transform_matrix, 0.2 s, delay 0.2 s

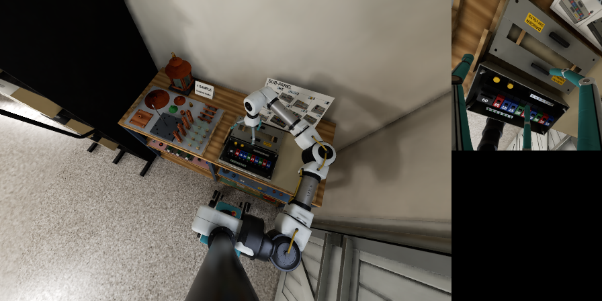R 566 34 135, -2 -9 -100, -3 -100 9, 156, tips 0 -125 186, 55 33 200, -54 33 200. Base. Camera 91 16 988, 35 14 -93, 36 -93 0
matrix: 0.999 -0.033 -0.016 0.566 -0.034 -0.995 -0.092 0.034 -0.013 0.093 -0.996 0.135; gripper: 0.156; thumb: 0.000 -0.125 0.186; index: 0.055 0.033 0.200; middle: -0.054 0.033 0.200
base: 0.000 0.000 0.000

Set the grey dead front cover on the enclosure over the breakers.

matrix: 0.999 -0.034 0.000 0.654 -0.034 -0.995 -0.093 0.033 0.004 0.093 -0.996 0.101; gripper: 0.155
